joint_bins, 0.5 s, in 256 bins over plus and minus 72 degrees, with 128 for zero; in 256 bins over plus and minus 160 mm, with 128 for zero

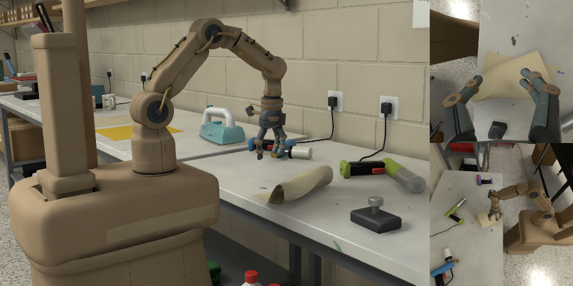R joints 5 35 91 -10 65 -41, 401 -6 122, -1 11 -99, 97 23 2, 60, tips 0 -38 122, 10 37 123, -10 36 123. Torso joints 535. Camera -465 -1129 445, 51 83 -20, 85 -53 -4

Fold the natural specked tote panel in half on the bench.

126 131 127 133 123 169 144 128 128 128 128 128 128 128 128 128 128
